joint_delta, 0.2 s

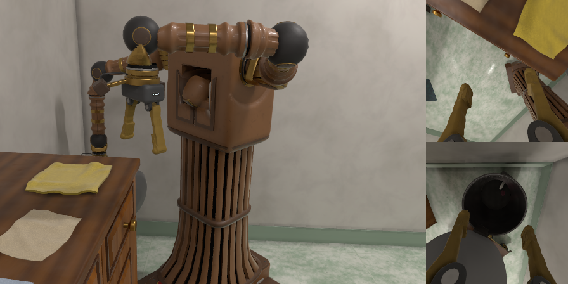R joints 69 57 20 79 -114 -2 115, 221 -525 497, 0 -1 -100, -87 -50 0, 100. L joints 113 41 72 81 106 89 -143, 541 275 983, 1 0 -100, 0 -100 0, 100. Torso joints 330. Camera 945 858 1220, -69 -65 -32, -70 71 5

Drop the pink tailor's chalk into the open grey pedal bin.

R625537412585500485481500
